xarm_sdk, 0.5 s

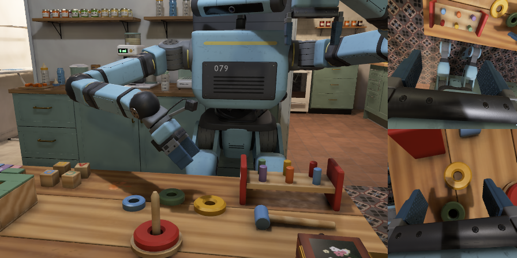R 640 -121 131, 9 67 -74, 99 -3 10, 94. L 599 166 421, 0 0 -100, 0 -100 0, 94. Camera 1405 2 410, -96 -14 -26, -14 99 0
right.set_servo_cartesian([640.1, -120.8, 130.8, 172.5, -42.2, 93.1])
right.set_gripper_position(850)
left.set_servo_cartesian([599.2, 166.3, 420.7, -180.0, 0.0, 0.0])
left.set_gripper_position(850)

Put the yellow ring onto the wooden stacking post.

right.set_servo_cartesian([650.6, -84.4, 71.5, 180.1, -48.0, 72.9])
left.set_servo_cartesian([599.2, 166.3, 420.6, -180.0, 0.0, 0.0])
